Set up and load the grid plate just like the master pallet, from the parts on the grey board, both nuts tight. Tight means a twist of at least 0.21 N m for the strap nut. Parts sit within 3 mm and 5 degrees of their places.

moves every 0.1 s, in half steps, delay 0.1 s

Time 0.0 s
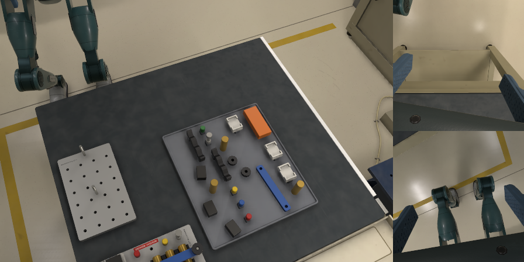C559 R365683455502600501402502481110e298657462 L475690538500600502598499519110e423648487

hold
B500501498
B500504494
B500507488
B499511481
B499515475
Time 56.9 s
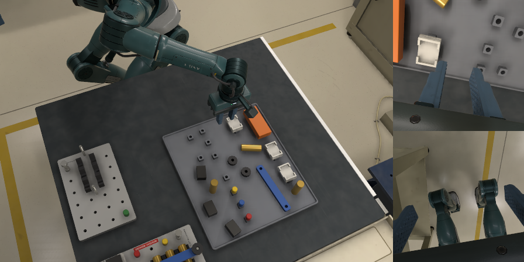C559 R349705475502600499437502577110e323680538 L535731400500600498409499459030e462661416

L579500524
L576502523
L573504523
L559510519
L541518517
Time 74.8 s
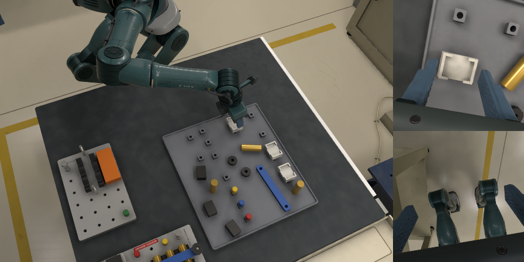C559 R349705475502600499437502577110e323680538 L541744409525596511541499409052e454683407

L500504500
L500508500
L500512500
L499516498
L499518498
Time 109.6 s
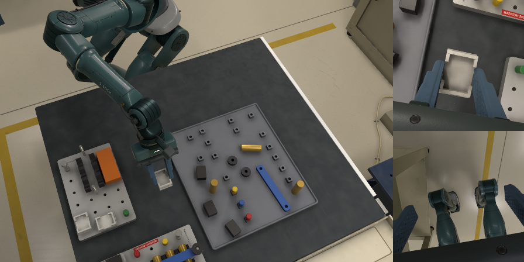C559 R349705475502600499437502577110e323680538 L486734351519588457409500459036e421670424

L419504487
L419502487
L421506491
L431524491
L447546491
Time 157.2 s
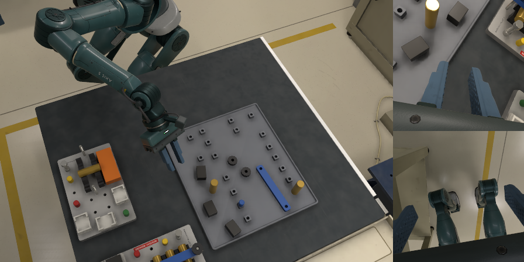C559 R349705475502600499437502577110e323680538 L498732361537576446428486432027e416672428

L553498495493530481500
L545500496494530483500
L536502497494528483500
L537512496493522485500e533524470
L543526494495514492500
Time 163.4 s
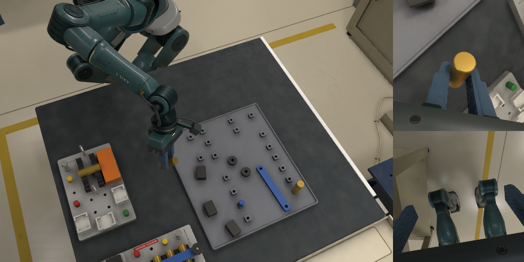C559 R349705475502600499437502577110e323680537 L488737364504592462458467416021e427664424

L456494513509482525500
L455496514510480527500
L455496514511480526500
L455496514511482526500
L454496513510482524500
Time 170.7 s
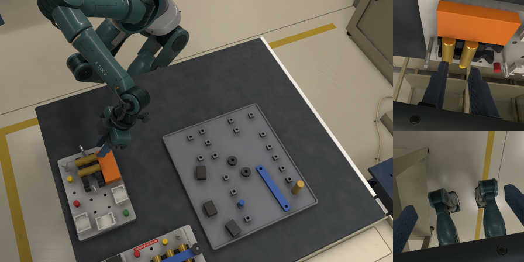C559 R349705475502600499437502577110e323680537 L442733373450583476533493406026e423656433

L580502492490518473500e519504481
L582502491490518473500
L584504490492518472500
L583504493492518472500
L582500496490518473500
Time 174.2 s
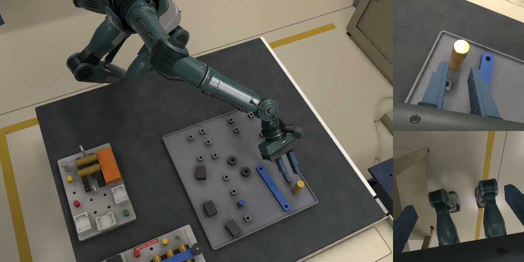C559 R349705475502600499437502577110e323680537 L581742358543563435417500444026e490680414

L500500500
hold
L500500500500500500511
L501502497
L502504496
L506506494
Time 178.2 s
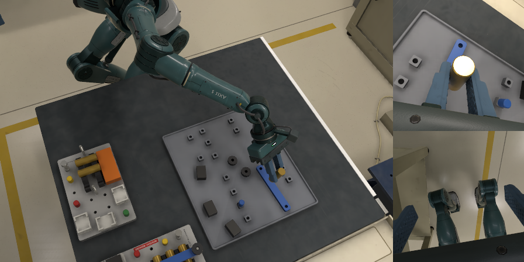C559 R349705475502600499437502577110e323680537 L566735354536576446428486432021e480676412

L426504506508480528500
L425500509510482527500
L424498507510482527500
L425498504508482528500
L424498503508482528500
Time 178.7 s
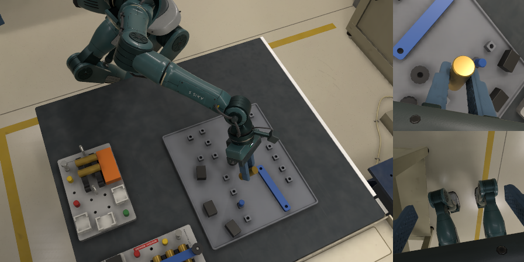C559 R349705475502600499437502577110e323680537 L546736356524587458447475419021e468673411

L424498503508482528500
L423498506508482528500
L422500507508482528500
L422500507508482528500
L423498506510482527500
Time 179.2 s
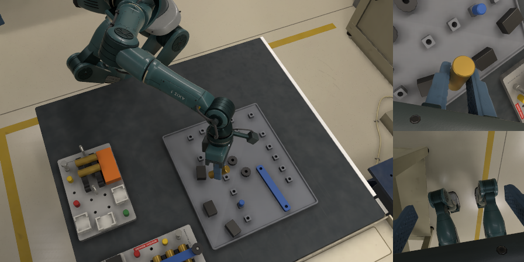C559 R349705475502600499437502577110e323680537 L524736357506594467469470410021e459671412

L423496506510482527500
L422496507508482528500
L423496508508482528500
L423494508508482528500
L423494508508484528500
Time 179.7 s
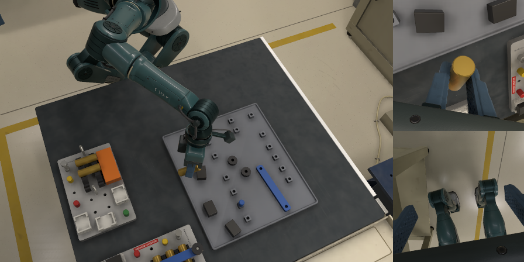C559 R349705475502600499437502577110e323680537 L503735358487596474493472404021e452668414

L423494508508482528500
L424496507508482528500
L426494506508482528500
L424496503508482528500e489482512
L423496501508482528500
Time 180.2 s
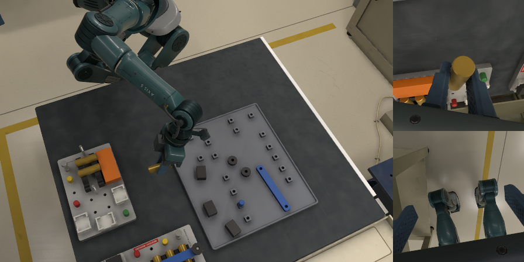C559 R349705475502600499437502577110e323680537 L482734360466591476517481403021e446664417

L423494501510482527500
L426492499510482527500
L433494499508482528500
L438496499507484526500
L437498497506488520500
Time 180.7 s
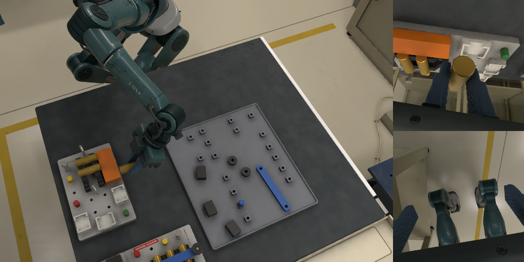C559 R349705475502600499437502577110e323680537 L462733359448582475536495407021e442660420

L431502496503492512500
L426508492
L423512489
L423514487
L430520487
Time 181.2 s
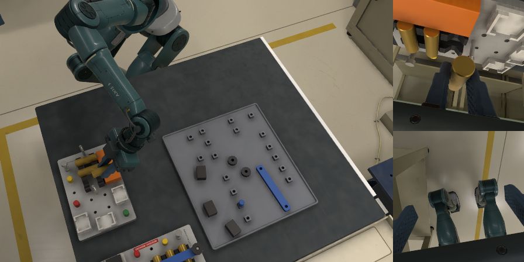C559 R349705475502600499437502577110e323680537 L442735357443578474541500409021e434660423

L454534491
L479542497
L494536499
L497522499
L500510500
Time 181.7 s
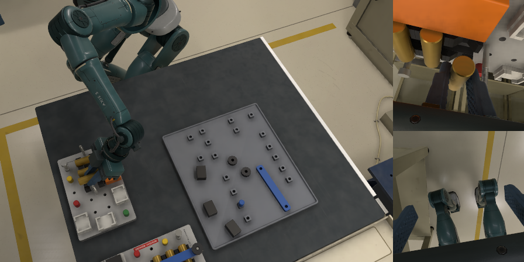C559 R349705475502600499437502577110e323680537 L433744355443578474541500409021e429665423

hold
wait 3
L501500502
L501502502
L502504503
L504506502
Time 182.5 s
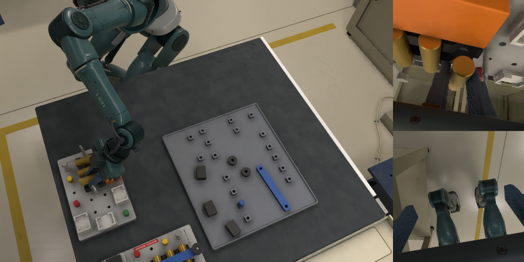C559 R349705475502600499437502577110e323680537 L433745355443578474541500409021e429666422

L503506501
L503506501
L501504502
L501506502
L501506502
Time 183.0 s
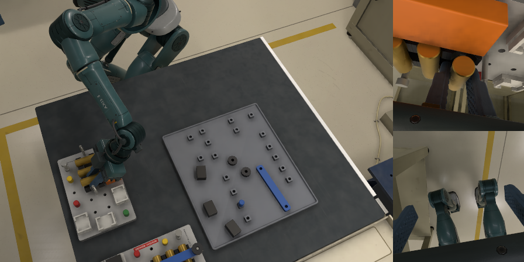C559 R349705475502600499437502577110e323680537 L434747355443578474541500409021e429667421

L501506502
L501506502
L502506499
hold
L500500500
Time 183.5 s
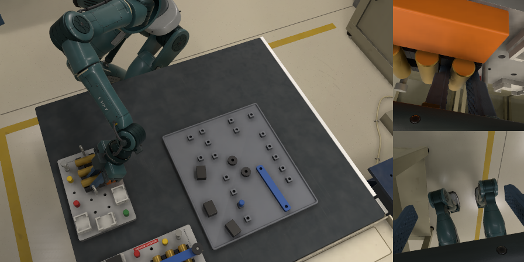C559 R349705475502600499437502577110e323680537 L434749355443578474541500409021e429668421

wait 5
L501500502
hold
L501502502
L502502499
hold
hold
hold
L503502501500500500515
L503502501500500500504
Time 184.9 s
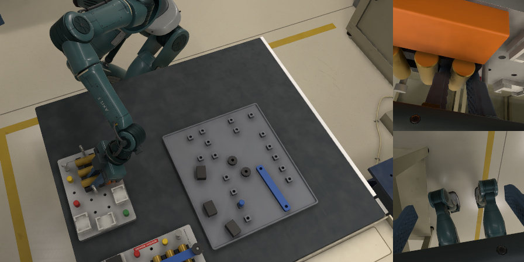C559 R349705475502600499437502577110e323680537 L434749355443578474541500409021e429668421

hold
hold
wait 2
L504494502
L508482502
L512466504
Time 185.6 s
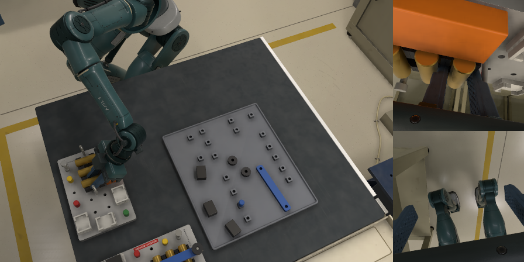C559 R349705475502600499437502577110e323680537 L434748356443578474541500409025e429668421

L516452507
L530444510
L544446510501502497500
L550464509503504486500
L554484507506508475500
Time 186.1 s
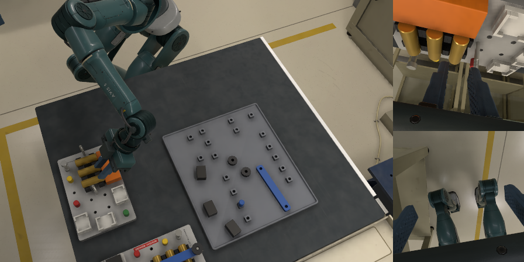C559 R349705475502600499437502577110e323680537 L443735358444579475540499409025e432661424

L565496506507512470500
L581500508509510469500
L586500510509510469500
L585502511506512468500
L586502510506512468500e515514486
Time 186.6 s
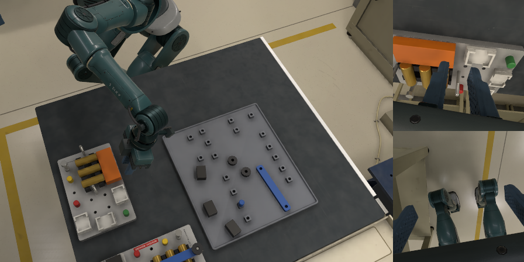C559 R349705475502600499437502577110e323680537 L463734361467593486530496405025e433664421

L590500508509510469500
L590498508507510470500
L590498508506510468500
L590496508508510467500
L591496507508512467500
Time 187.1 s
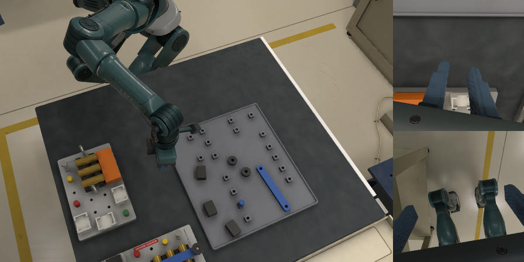C559 R349705475502600499437502577110e323680537 L487734363495600495519496402025e437669417

L590496508506512468500
L585498508506510468500
L573502507507508470500
L557510504505508473500
L539526502502506485500
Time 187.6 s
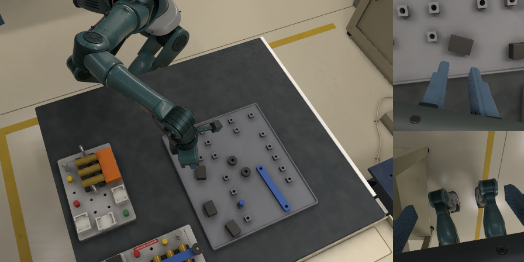C559 R349705475502600499437502577110e323681537 L509734366523597501509499400025e441676413

L524540501501502494500
L512538500
L503526501
L500512500
L500504500
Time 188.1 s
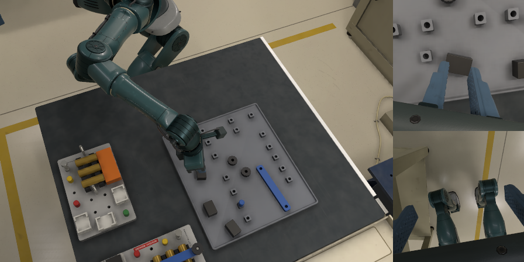C559 R349705475502600499437502577110e323681537 L514742366528596501507499400025e442681411

hold
hold
L500502500500500500527
L500506500
L502510499
L502514499
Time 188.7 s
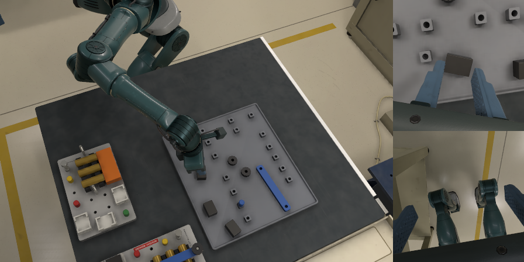C559 R349705475502600499437502577110e323681537 L514742366528596501507499400039e441682411

L500518500
L500518500
L500518500
L502520499
L502520499
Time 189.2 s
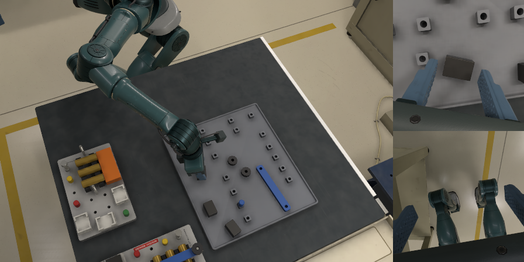C559 R349705475502600499437502577110e323681537 L514747366528596501507499400052e442684410

L500520500
L500518500
L500516500
L499512498
L499508498
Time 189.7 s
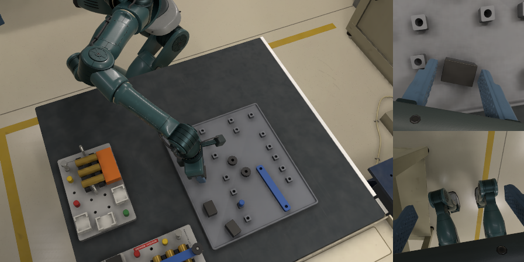C559 R349705475502600499437502577110e323681537 L514752366528596501507499400052e442686409

hold
hold
hold
L500500500500500500460
L500500500500500500460
L500500500500500500460
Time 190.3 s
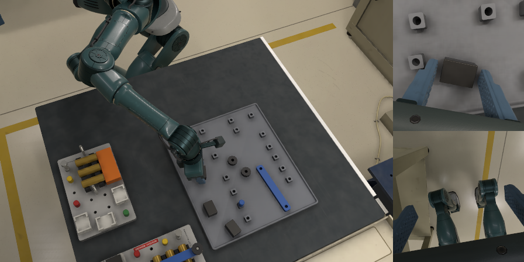C559 R349705475502600499437502577110e323681537 L514753366528596501507499400048e442687409

L500500500500500500460
hold
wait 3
L500490500
L500478500
L500464500
